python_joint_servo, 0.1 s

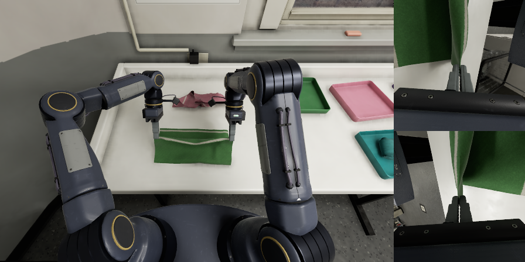R joints -20 63 -26 73 7 87 -87, 447 -142 99, -61 0 -79, 79 -1 -61, 2. L joints 21 70 47 70 -48 103 -54, 458 169 98, -61 0 -79, -79 1 61, 2. Torso joints 597. Base. Head 0 56. Camera 45 1 749, 56 0 -83, 0 -100 0
right.servo_j([-0.346, 1.092, -0.457, 1.273, 0.115, 1.515, -1.513])
right.gripper.move(0.002)
left.servo_j([0.375, 1.214, 0.827, 1.228, -0.830, 1.793, -0.938])
left.gripper.move(0.002)
torso.move(0.597)
base.move(0.000, 0.000, 0.000)
head.move(0.001, 0.979)

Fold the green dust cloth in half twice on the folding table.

right.servo_j([-0.320, 1.159, -0.459, 1.192, 0.126, 1.502, -1.521])
right.gripper.move(0.000)
left.servo_j([0.356, 1.272, 0.816, 1.144, -0.879, 1.781, -0.976])
left.gripper.move(0.000)
head.move(0.000, 0.979)
